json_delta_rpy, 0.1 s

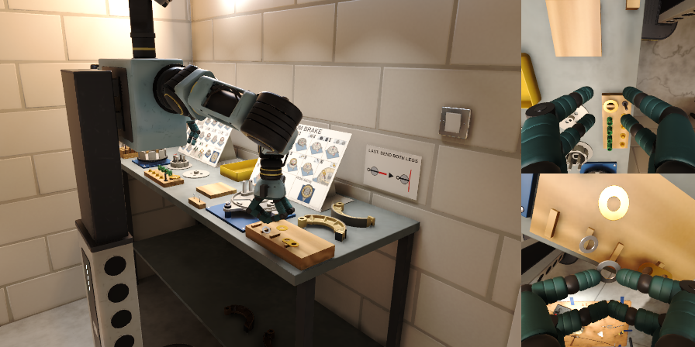R 267 -286 80, -6 -4 -100, 50 -87 1, 13, tips 19 -14 109, 19 15 109, -19 5 107, -19 -5 107. L 302 334 200, 0 0 -100, -100 -3 0, 32, tips 19 24 131, 19 -24 131, -19 -24 131, -19 23 131. Base. Camera -319 -1090 527, 55 79 -29, 82 -57 0

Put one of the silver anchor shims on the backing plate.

{"right": {"position": {"x": 8.5, "y": 18.9, "z": 3.5}, "rotation": {"roll": 0.0, "pitch": -0.1, "yaw": 1.3}, "grip": 0.00}}
